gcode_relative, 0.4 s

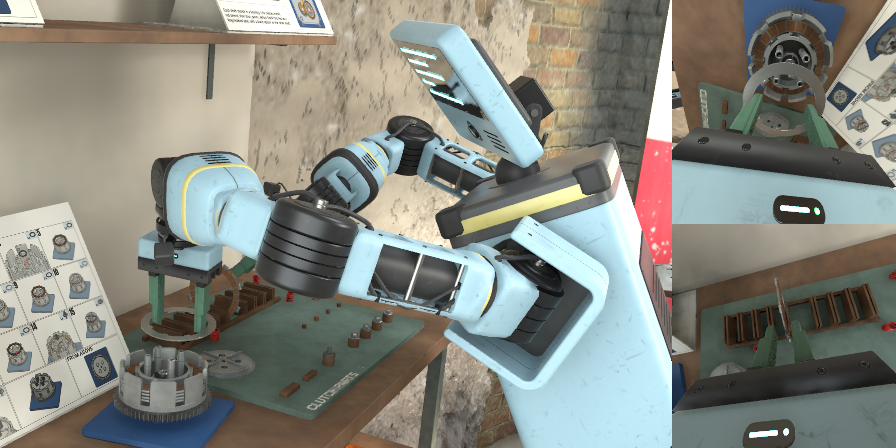R 588 -31 130, 70 -7 -71, -9 -100 0, 21. L 531 308 149, 3 -9 -100, 100 3 2, 58. Base. Camera -59 1377 602, 31 -92 -24, -94 -34 9

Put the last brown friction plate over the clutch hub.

T1 G91 G1 X2.1 Y-0.7 Z-1.9
T2 G91 G1 X-0.7 Y30.8 Z-23.9 A4.2 B1.2 C5.0 S64.2
